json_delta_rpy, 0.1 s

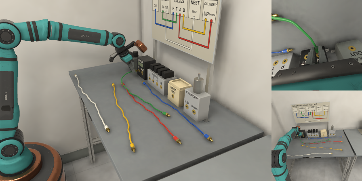R 831 18 49, 41 -1 -91, 2 100 0, 13. Camera 309 -1165 558, 37 81 -45, 90 -43 -4

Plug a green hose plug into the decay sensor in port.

{"arm": {"position": {"x": 2.6, "y": 0.2, "z": -0.2}, "grip": 0.00}}
